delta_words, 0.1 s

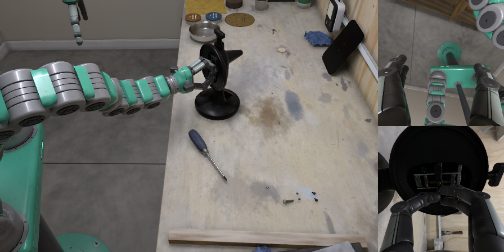R 61 664 955, 89 0 46, 0 -100 1, 0, tips 0 -9 129, 12 6 130, -12 6 130. L -344 487 946, 0 100 0, 18 0 -98, 126, tips 0 75 145, 12 -74 147, -12 -74 147. Camera 845, -3 69 72, 100 4 0

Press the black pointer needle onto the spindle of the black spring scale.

R down 1 open 2t500497500i500503500m500503500 L right 0
